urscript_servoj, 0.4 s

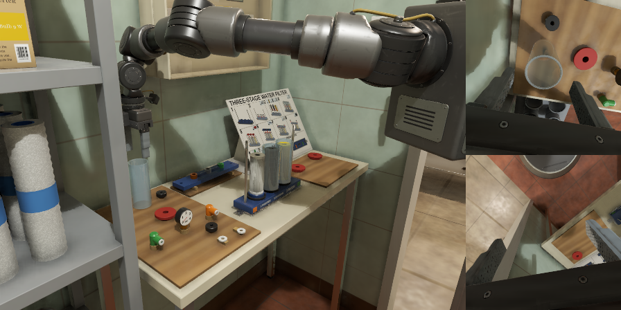R joints 139 24 -85 138 -66 47 -142, 291 -126 422, 0 0 -100, 0 100 0, 110. L joints 107 59 -131 48 -75 24 -163, 483 701 174, 0 0 -100, -88 -48 0, 76. Torso joints 756. Base. Camera -445 726 481, 89 -30 -34, -31 -95 1
servoj([2.4228, 0.4119, -1.4765, 2.4148, -1.1562, 0.8153, -2.4862]) # right
rq_move(0) # right
servoj([1.8624, 1.0370, -2.2912, 0.8330, -1.3136, 0.4225, -2.8407]) # left
rq_move(78) # left
set_torso([0.756])
set_base([0.000, 0.000, 0.0000])

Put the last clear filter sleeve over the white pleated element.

servoj([2.4229, 0.4133, -1.4762, 2.4160, -1.1559, 0.8155, -2.4859]) # right
servoj([1.7566, 1.0414, -2.2626, 0.8344, -1.2227, 0.4213, -2.8032]) # left
set_base([0.000, 0.000, -0.0001])
